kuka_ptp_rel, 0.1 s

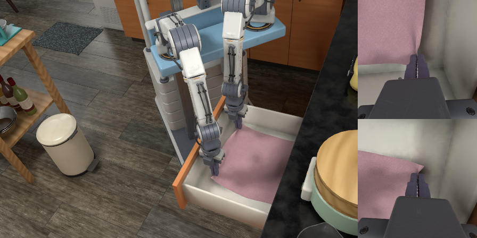R joints 3 58 98 0 24 42, 730 -212 746, 1 0 -100, -72 -70 -1, 2. L joints -39 54 112 -3 21 -4, 562 -41 747, -8 9 -99, -72 -70 0, 2. Torso joints 696. Camera 1457 -400 1889, -67 9 -74, 31 94 -16

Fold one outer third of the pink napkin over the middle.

R: PTP_REL {A1 0.41, A2 -2.01, A3 1.39, A4 -0.01, A5 0.63, A6 -0.41}
R: GRIP(1.5)
L: PTP_REL {A1 -0.68, A2 -1.94, A3 0.72, A4 0.22, A5 1.22, A6 0.47}
L: GRIP(1.4)
